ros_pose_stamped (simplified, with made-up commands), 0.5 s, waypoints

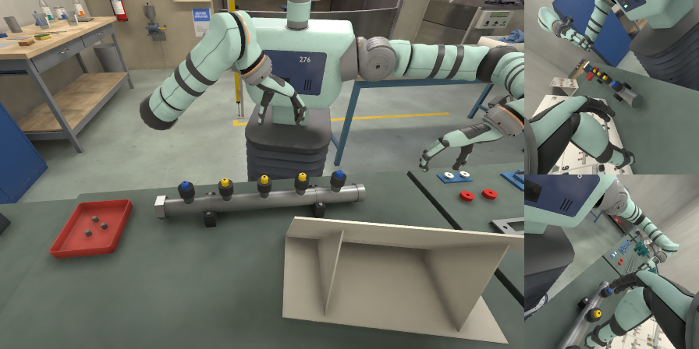R 352 -5 261, 0 0 -100, -27 96 0, 76, tips 12 -5 105, 20 83 105, 5 83 106. L 368 374 189, 0 0 -100, -17 98 0, 60, tips 12 -3 105, 20 -76 105, 6 -76 105. Base. Camera 860 45 528, -75 -13 -65, -18 98 0
right_pose: {position: {x: 0.3517, y: -0.0049, z: 0.2606}, orientation: {x: -0.135, y: 0.991, z: 0.001, w: 0.001}}
right_gripper: {position: 0.0756}
right_thumb: {thumb_x: 0.0122, thumb_y: -0.0049, thumb_z: 0.1046}
right_index: {index_x: 0.0202, index_y: 0.0833, index_z: 0.1055}
right_middle: {middle_x: 0.0053, middle_y: 0.0833, middle_z: 0.1057}
left_pose: {position: {x: 0.3678, y: 0.3737, z: 0.1891}, orientation: {x: 0.087, y: -0.996, z: -0.002, w: 0.001}}
left_gripper: {position: 0.0602}
left_thumb: {thumb_x: 0.0123, thumb_y: -0.0029, thumb_z: 0.1048}
left_index: {index_x: 0.0200, index_y: -0.0757, index_z: 0.1052}
left_middle: {middle_x: 0.0056, middle_y: -0.0755, middle_z: 0.1048}
base: {forward: 0.0000, left: 0.0000, turn_left: 0.000}

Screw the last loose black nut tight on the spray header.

finished: true
